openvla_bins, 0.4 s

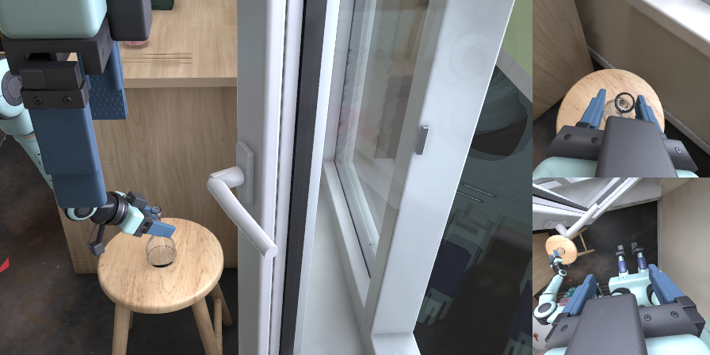R -118 -25 372, -3 80 60, 8 60 -79, 94. L -235 102 1213, 57 27 77, 61 50 -62, 54. Camera 1377, 3 -80 -60

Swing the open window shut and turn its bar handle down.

128 128 128 128 128 128 255 118 100 96 124 126 131 170
